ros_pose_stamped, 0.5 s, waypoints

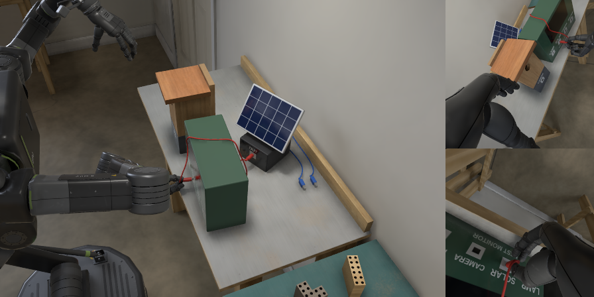R 448 -37 48, 100 -3 -5, -5 10 -99, 8, tips 15 36 123, 23 59 125, 6 58 124, -10 40 65, -21 39 59. L 330 294 330, -6 8 -99, -86 51 9, 96, tips 15 12 123, 21 -106 124, 4 -106 125, -13 -107 122, -28 -104 102. Base. Camera 336 -896 1049, 20 68 -71, 96 -28 0
right_pose: {position: {x: 0.4484, y: -0.0375, z: 0.0481}, orientation: {x: -0.478, y: 0.544, z: -0.473, w: 0.502}}
right_gripper: {position: 0.0075}
right_thumb: {thumb_x: 0.0155, thumb_y: 0.0360, thumb_z: 0.1234}
right_index: {index_x: 0.0231, index_y: 0.0586, index_z: 0.1246}
right_middle: {middle_x: 0.0065, middle_y: 0.0583, middle_z: 0.1243}
right_ring: {ring_x: -0.0099, ring_y: 0.0402, ring_z: 0.0653}
right_little: {little_x: -0.0212, little_y: 0.0392, little_z: 0.0588}
left_pose: {position: {x: 0.3299, y: 0.2945, z: 0.3297}, orientation: {x: 0.493, y: -0.868, z: -0.050, w: 0.007}}
left_gripper: {position: 0.0960}
left_thumb: {thumb_x: 0.0150, thumb_y: 0.0120, thumb_z: 0.1231}
left_index: {index_x: 0.0211, index_y: -0.1057, index_z: 0.1242}
left_middle: {middle_x: 0.0040, middle_y: -0.1063, middle_z: 0.1253}
left_ring: {ring_x: -0.0126, ring_y: -0.1069, ring_z: 0.1215}
left_little: {little_x: -0.0282, little_y: -0.1044, little_z: 0.1022}
base: {forward: 0.0000, left: 0.0000, turn_left: 0.000}

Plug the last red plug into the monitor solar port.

right_pose: {position: {x: 0.4484, y: -0.0374, z: 0.0480}, orientation: {x: -0.478, y: 0.544, z: -0.472, w: 0.502}}
right_gripper: {position: 0.0000}
right_thumb: {thumb_x: 0.0155, thumb_y: 0.0410, thumb_z: 0.1219}
right_index: {index_x: 0.0232, index_y: 0.0555, index_z: 0.1243}
right_middle: {middle_x: 0.0063, middle_y: 0.0553, middle_z: 0.1241}
right_ring: {ring_x: -0.0101, ring_y: 0.0401, ring_z: 0.0635}
right_little: {little_x: -0.0214, little_y: 0.0392, little_z: 0.0571}
left_pose: {position: {x: 0.3299, y: 0.2945, z: 0.3296}, orientation: {x: 0.494, y: -0.868, z: -0.050, w: 0.007}}
